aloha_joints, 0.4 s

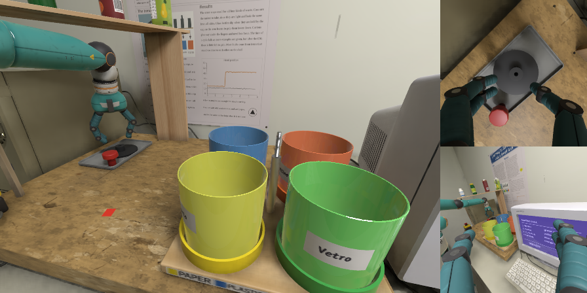R joints 8 30 51 119 -66 89 -125, 346 -343 304, 54 84 -7, 83 -55 -14, 126, tips 0 -75 146, 12 74 147, -12 74 147. L joints 58 65 -38 42 -114 78 -43, 532 634 68, 10 19 -98, 87 -49 -1, 54, tips 0 36 146, 12 -35 146, -12 -35 146. Torso joints 474. Base. Head 30 23. Camera 188 47 282, 80 46 -39, 50 -86 0
[1.014, 1.132, -0.661, 0.728, -1.986, 1.354, -0.750, 0.43, 0.000, 0.036, 0.146, 0.012, -0.035, 0.146, -0.012, -0.035, 0.146, 0.142, 0.525, 0.882, 2.082, -1.145, 1.561, -2.181, 1.00, 0.000, -0.075, 0.146, 0.012, 0.074, 0.147, -0.012, 0.074, 0.147, 0.474, 0.000, 0.000, 0.000, 0.527, 0.401]

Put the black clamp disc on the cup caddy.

[1.033, 1.098, -0.672, 0.655, -1.998, 1.317, -0.783, 0.35, 0.000, 0.031, 0.146, 0.012, -0.030, 0.146, -0.012, -0.030, 0.146, 0.142, 0.525, 0.882, 2.082, -1.145, 1.561, -2.181, 1.00, 0.000, -0.075, 0.146, 0.012, 0.074, 0.147, -0.012, 0.074, 0.147, 0.474, 0.000, 0.000, 0.000, 0.528, 0.400]
